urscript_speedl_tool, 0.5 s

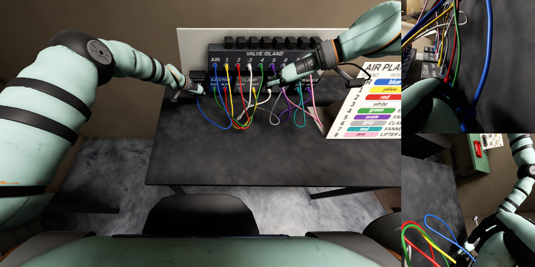R 227 277 341, -10 89 44, -98 0 -22, 14, tips 14 21 90, 14 58 91, 6 37 62. L -17 476 524, 1 86 51, -100 0 1, 3, tips 15 -27 90, 15 -48 92, 6 -38 52. Base. Head 0 52. Camera 522, 0 85 53, 100 0 0

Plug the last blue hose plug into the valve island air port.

speedl(in_tool([0.000, 0.000, 0.000, 0.00, 0.00, 0.00]), a=5) # right
rq_move(211) # right
set_thumb([0.000, 0.000, 0.000]) # right
set_index([0.000, 0.000, 0.000]) # right
set_middle([0.000, 0.000, 0.000]) # right
speedl(in_tool([-0.018, -0.001, 0.014, 0.00, 0.00, 0.00]), a=5) # left
rq_move(255) # left
set_thumb([0.000, 0.000, 0.000]) # left
set_index([0.000, 0.000, 0.000]) # left
set_middle([0.000, 0.000, 0.000]) # left
set_base([0.000, 0.000, 0.000])
set_head([0.00, 0.00])
